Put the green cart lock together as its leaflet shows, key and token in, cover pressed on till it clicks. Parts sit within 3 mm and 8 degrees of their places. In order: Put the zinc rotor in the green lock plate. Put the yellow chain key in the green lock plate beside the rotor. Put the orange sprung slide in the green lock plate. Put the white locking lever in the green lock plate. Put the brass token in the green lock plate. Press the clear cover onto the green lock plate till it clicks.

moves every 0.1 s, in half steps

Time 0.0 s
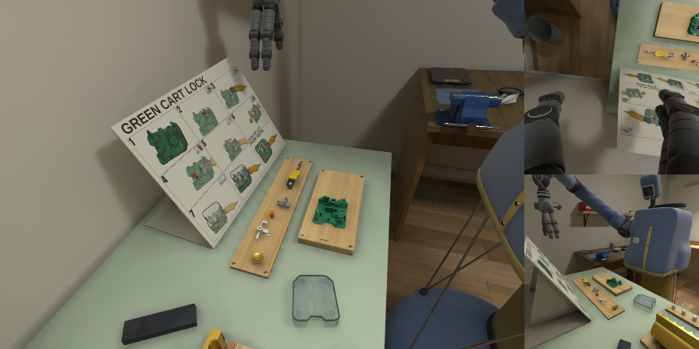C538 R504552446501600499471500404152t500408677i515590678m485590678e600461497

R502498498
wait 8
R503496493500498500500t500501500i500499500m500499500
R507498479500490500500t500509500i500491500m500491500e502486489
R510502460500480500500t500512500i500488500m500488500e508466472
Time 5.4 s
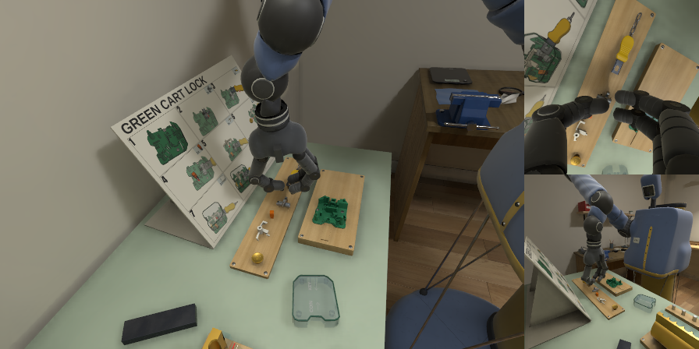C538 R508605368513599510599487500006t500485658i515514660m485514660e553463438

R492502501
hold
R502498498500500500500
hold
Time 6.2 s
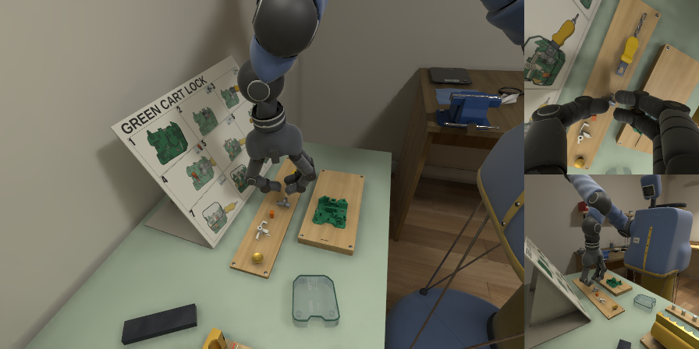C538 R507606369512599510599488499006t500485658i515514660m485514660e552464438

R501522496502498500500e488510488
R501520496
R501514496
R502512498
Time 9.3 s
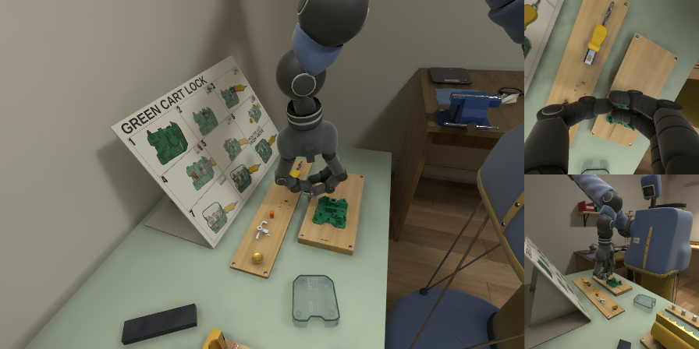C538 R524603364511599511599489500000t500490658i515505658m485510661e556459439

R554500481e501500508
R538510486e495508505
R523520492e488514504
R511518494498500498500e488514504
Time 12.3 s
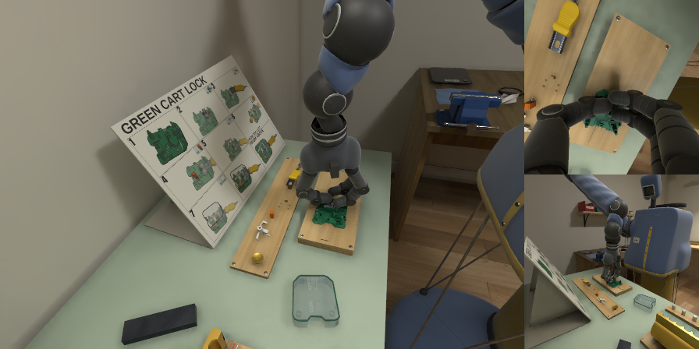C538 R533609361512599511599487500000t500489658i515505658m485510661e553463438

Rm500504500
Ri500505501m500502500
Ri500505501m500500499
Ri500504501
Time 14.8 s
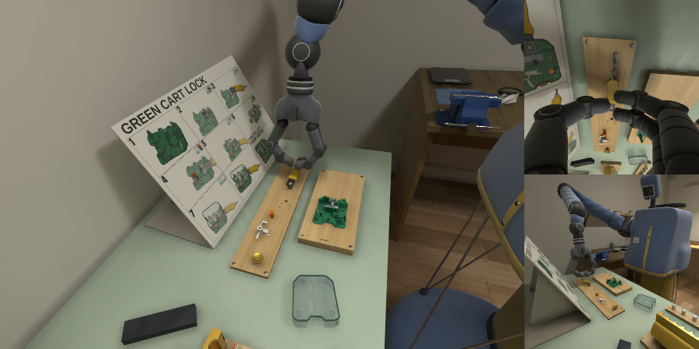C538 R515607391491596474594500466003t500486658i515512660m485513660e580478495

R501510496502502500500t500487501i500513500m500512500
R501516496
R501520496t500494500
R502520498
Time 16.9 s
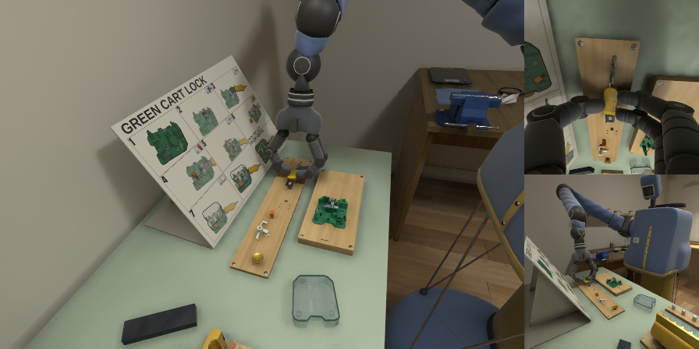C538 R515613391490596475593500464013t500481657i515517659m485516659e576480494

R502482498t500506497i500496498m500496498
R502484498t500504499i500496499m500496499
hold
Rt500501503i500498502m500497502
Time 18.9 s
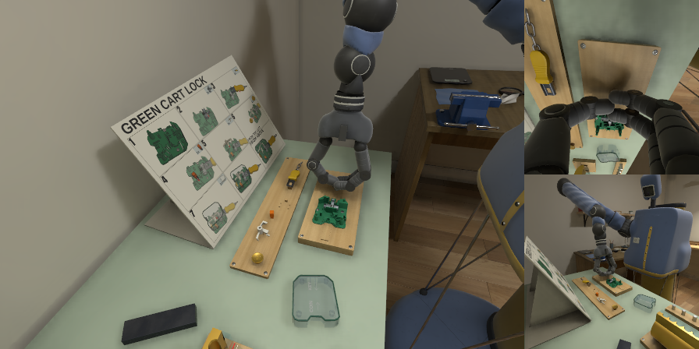C538 R538609371490596474594500467000t500493657i515505659m485505659e573474485

hold
R502498498
hold
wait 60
R500496498
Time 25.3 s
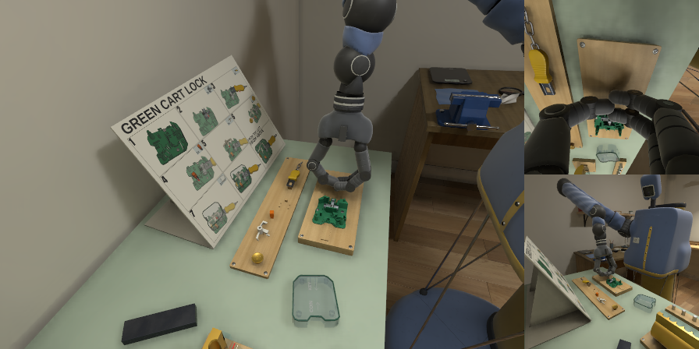C538 R538609371491596474594500467000t500493657i515505659m485505659e573474485

R493490505t500500499i500500499m500500499
R480484517t500492502i500509501m500509501
R461488535500498500500t500484502i500516501m500516501e522506525
R441494550t500482503i500516501m500516501e523510529
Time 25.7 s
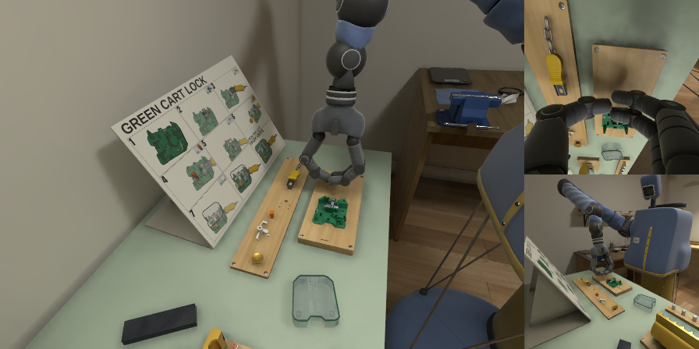C538 R533607376491596474595500467003t500486658i515512659m485512660e576474488

R435496553t500488501i500513501m500513501
R439498550m500507500
R450498542t500498499
R463498534502500500500
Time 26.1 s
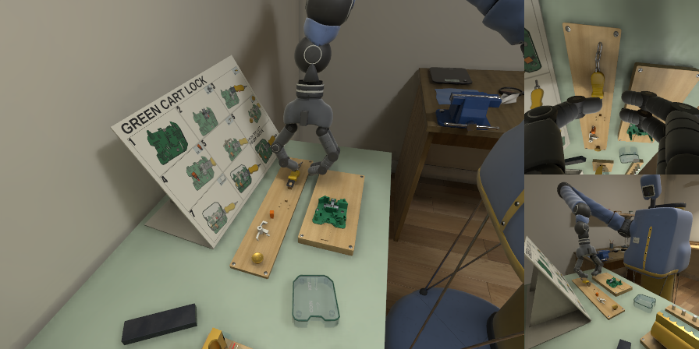C538 R519607387491596473595500468027t500474659i515524660m485524660e579477494

R473498522e503502504
R483498511
R494496503
hold
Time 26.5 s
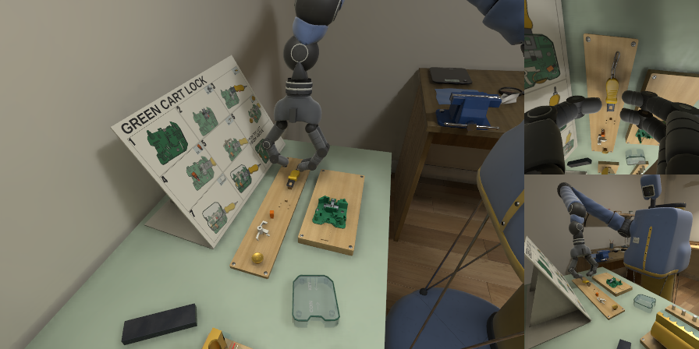C538 R515607391492596474595499468028t500474659i515524660m485524660e579477494

R500498498
hold
hold
hold
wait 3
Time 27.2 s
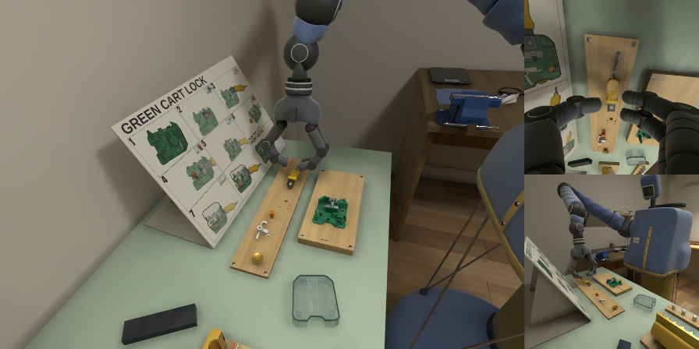C538 R515607391491596474595500468028t500474659i515524660m485524660e579477494

R502510498
R503522495
R503526495502498500500
R502522498
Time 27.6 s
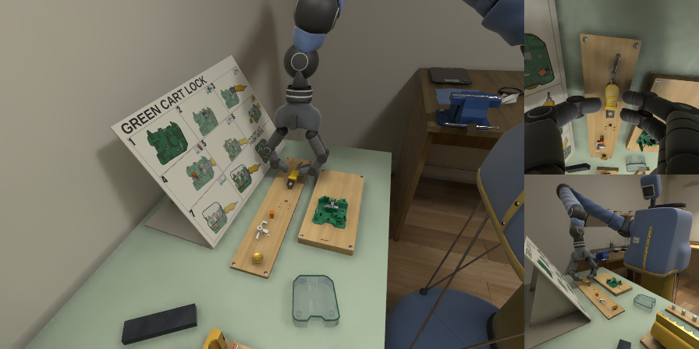C538 R515611390492596474595500469028t500474659i515524660m485524660e577480494

R502516498
R502508498
R502502498
hold
hold
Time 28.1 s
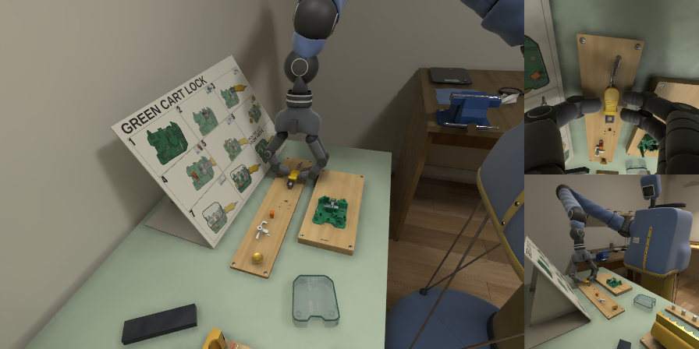C538 R515614390492596474595500469028t500474659i515524660m485524660e575481494

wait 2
R502500498500502498500
hold
R500500498
hold
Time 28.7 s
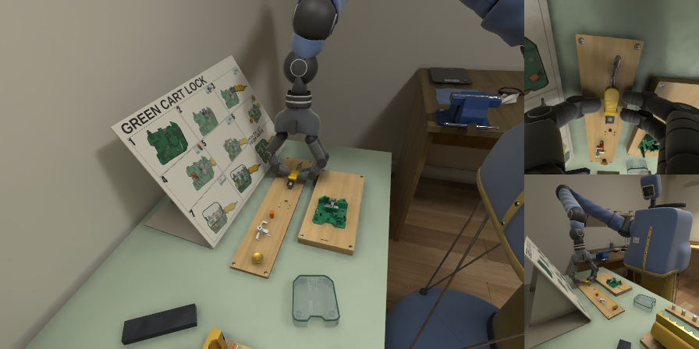C538 R515614390492596474595499468028t500474659i515524660m485524660e575482494

hold
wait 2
Rt500507500i500495500m500495500
hold
Ri500495500
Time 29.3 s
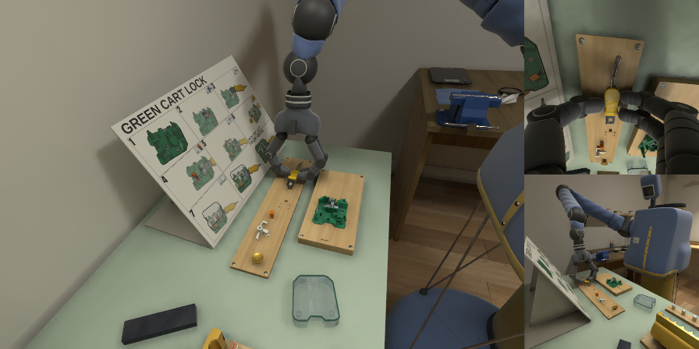C538 R515614390492596474595499468019t500479659i515521660m485520660e575482494

Rt500503500i500495500m500495500
Rt500498500i500495500m500495500
Rt500498499i500499499m500499500
Rt500501498i500498498m500499499
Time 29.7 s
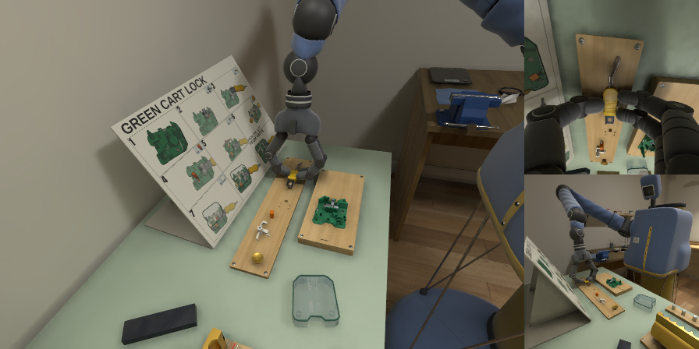C538 R515614390492596474595499468017t500478659i515518660m485518660e575482494

Rt500503498i500500499m500500499
R502496498t500504499i500498499m500498499
R502490498i500497499m500497499
R502484498t500504499i500496499e508488499
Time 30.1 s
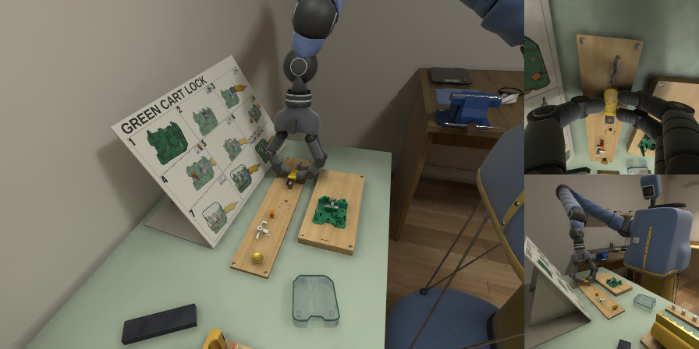C538 R515613390492596474595499468015t500479659i515517660m485518660e575481494

R501482496t500505498m500496499e508486497
R501484496i500496499e504496499
Rt500506497i500495499m500496499
Rt500507496i500494497m500496498
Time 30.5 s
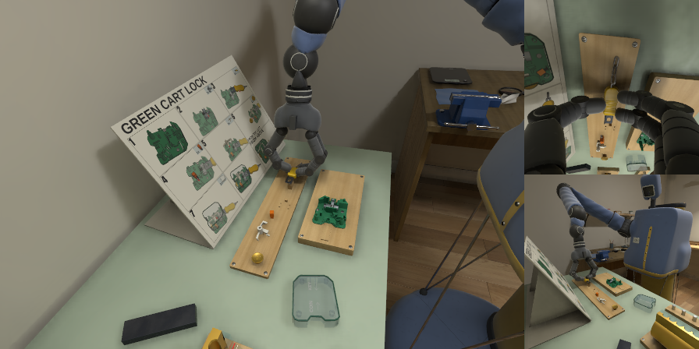C538 R515611390492596474595499468014t500480659i515517660m485516660e577479493

Ri500493497
hold
R504494497
R511482492
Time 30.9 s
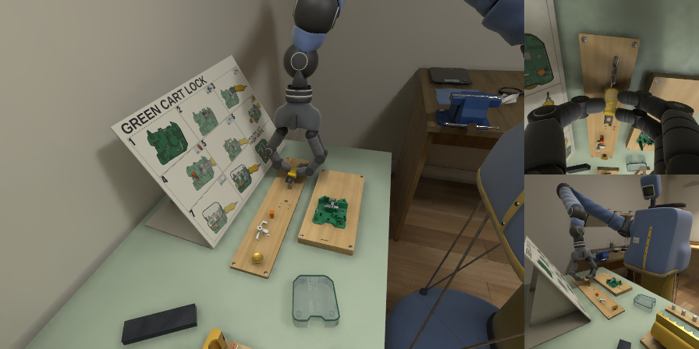C538 R515611390492596474595499468014t500480659i515517660m485516660e577479493

R522474484
R544476473
R563482462e510486498
R570492459e506488499
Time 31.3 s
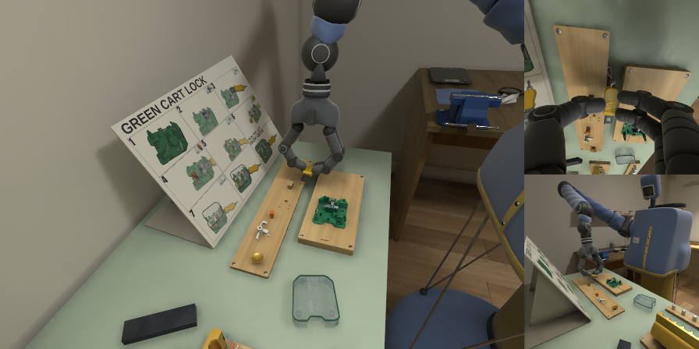C538 R526606384492596474595499468014t500480659i515517660m485516660e579475493

R568498459500500500500e499494496
R559502460498500500500e495496493
R544506461
R524508462
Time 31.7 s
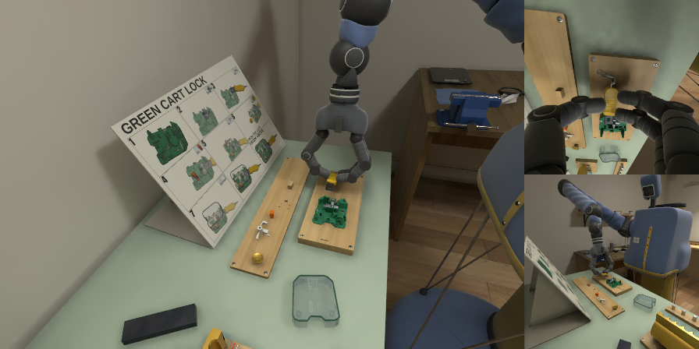C538 R537608376491596474595500468014t500480659i515517660m485516660e577473490

R509508464
R502506471
R501504482m500497499
R501500492
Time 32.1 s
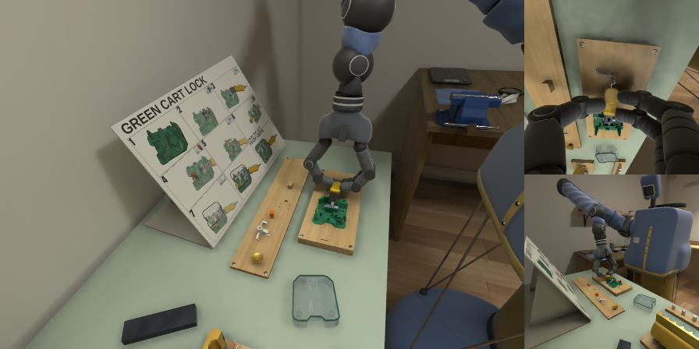C538 R538609371492596474595499468014t500480659i515517660m485516660e572474485

hold
hold
hold
hold
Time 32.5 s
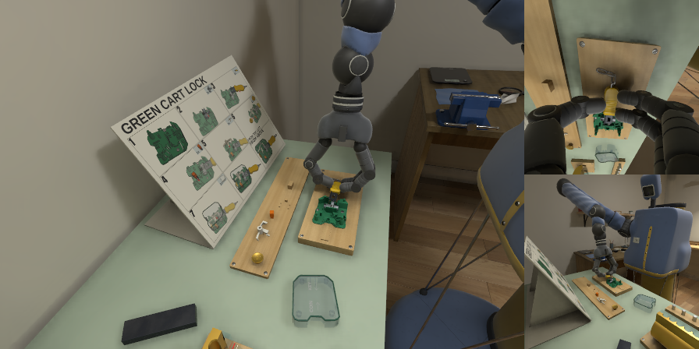C538 R538609371492596474595499468014t500480659i515517660m485516660e572474485

hold
R502498498
R502498500502498498500
R502498500501496494500
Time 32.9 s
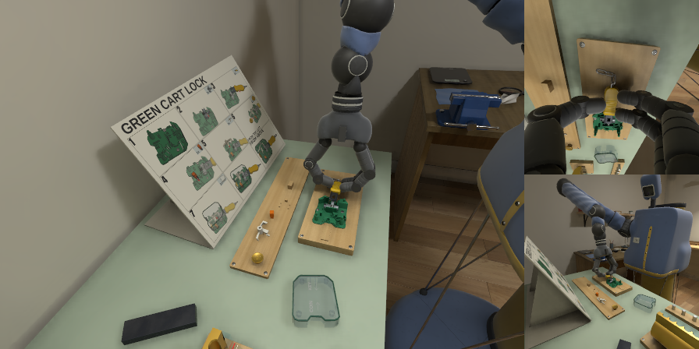C538 R538609371493596474595498469014t500480659i515517660m485516660e572474485

R500502500
R500504500
R502504498
R502504498
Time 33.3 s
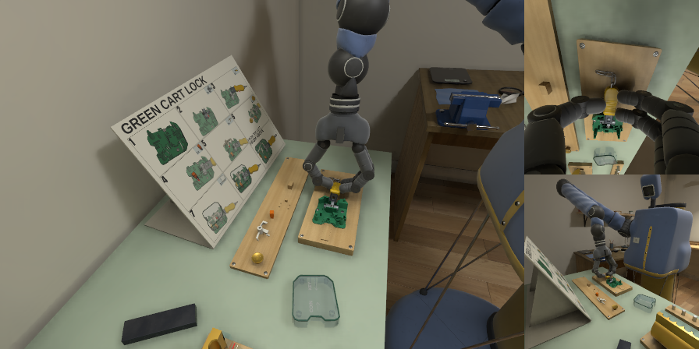C538 R538610372495596474595497469014t500480659i515517660m485516660e571475485

R502506498
R502504498
R502502498
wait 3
Rt500504498i500496498m500499500
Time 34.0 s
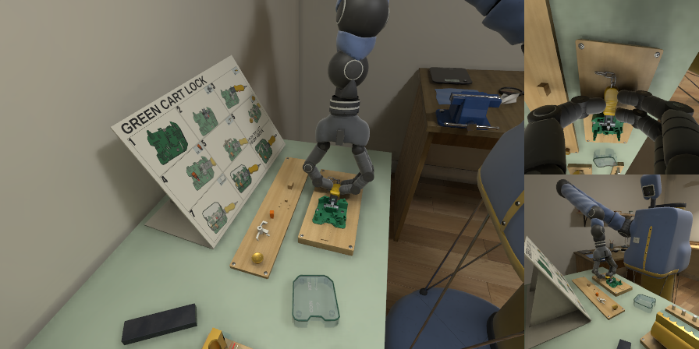C538 R538611372495596474595497469014t500480659i515517660m485516660e571476485

Rt500499500i500499500m500499500
Rt500498500i500502500m500502500
Rt500497500i500503500m500503500
Rt500496500i500505500m500505500
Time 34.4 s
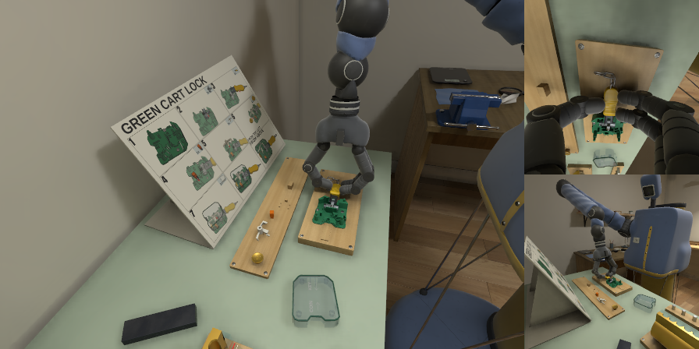C538 R538611372495596474595497469017t500478659i515518660m485518660e571476485

Ri500504500m500505500
Rt500499500
hold
R502492498e506494499
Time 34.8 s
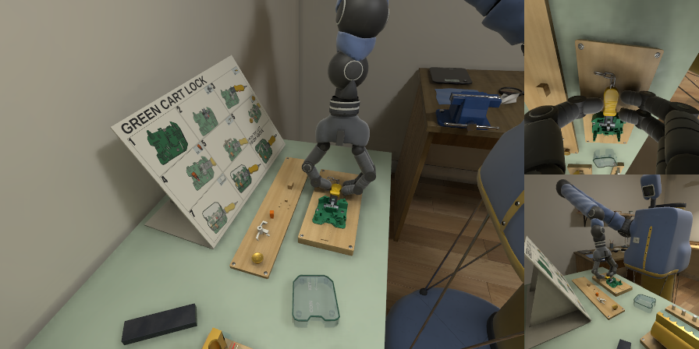C538 R538611372495596474595497469024t500476659i515522660m485522660e571476485

R502484498
R501474496500498500500
R499466496502496500500
R495468495504490501500
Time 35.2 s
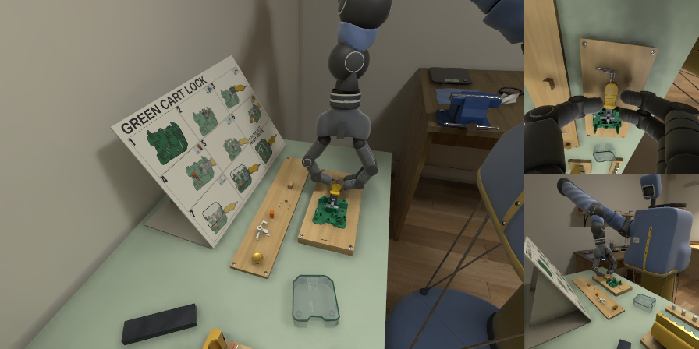C538 R538608371495596474595497470024t500476659i515522660m485522660e573472485

R487476492504478501500
R476484488507466503500e490484473
R463492484509454505500e476480453
R452496477511440506500e466480439
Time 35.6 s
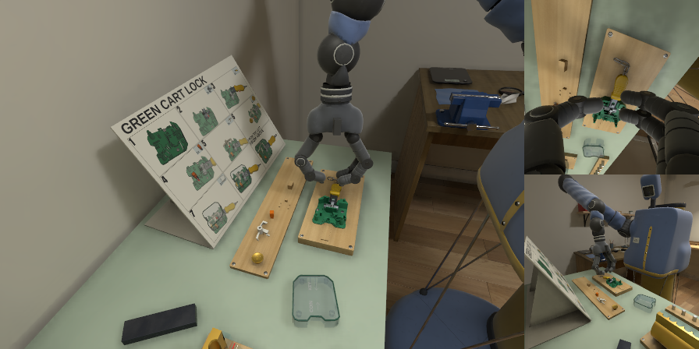C538 R534603370498597477600500491024t500476659i515522660m485522660e571468478

R441500473513428508500e458480426
R435500472512420512500e461478419
R433498470511416517500e467476420
R435498472507418517500e475480429
